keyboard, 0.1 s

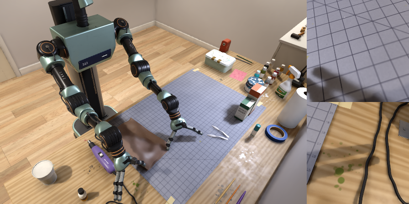R -56 857 378, 40 80 -46, -48 -25 -84, 126, tips 0 -103 126, 12 102 128, -12 101 129. L 208 904 621, 39 73 -56, -89 13 -44, 126, tips 0 102 125, 12 -102 129, -12 -102 129. Camera 916, 3 70 72, 100 -4 0

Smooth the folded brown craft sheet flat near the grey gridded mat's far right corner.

R> d1 r2 w5 i1 q1 j2
